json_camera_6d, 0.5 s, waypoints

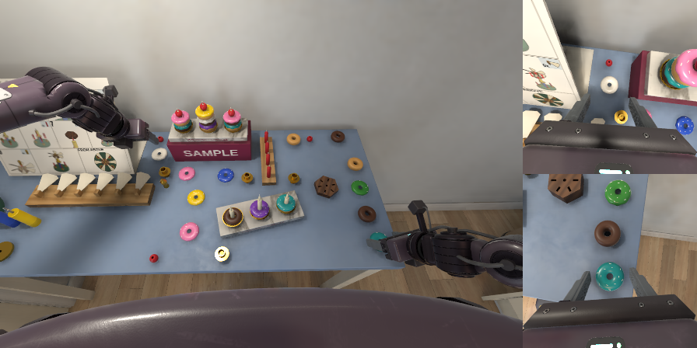R 336 179 615, -11 16 98, 97 -21 14, 70. L -365 -100 685, -2 15 99, 100 -5 3, 70. Base. Head -2 56. Camera 636, 0 -56 -83
{"right": {"position": [0.336, 0.179, 0.615], "rotation": [-0.229, -0.964, 0.136, 0.967, -0.210, 0.140], "gripper": 0.070}, "left": {"position": [-0.365, -0.100, 0.685], "rotation": [-0.056, -0.987, 0.148, 0.998, -0.052, 0.029], "gripper": 0.070}, "base": [0.000, 0.000, 0.000], "head": [-0.036, 0.978]}

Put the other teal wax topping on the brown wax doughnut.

{"right": {"position": [0.336, 0.185, 0.623], "rotation": [-0.229, -0.964, 0.135, 0.968, -0.210, 0.140], "gripper": 0.070}, "left": {"position": [-0.365, -0.099, 0.685], "rotation": [-0.056, -0.987, 0.148, 0.998, -0.052, 0.029], "gripper": 0.070}, "base": [0.000, 0.000, 0.000], "head": [-0.037, 0.978]}
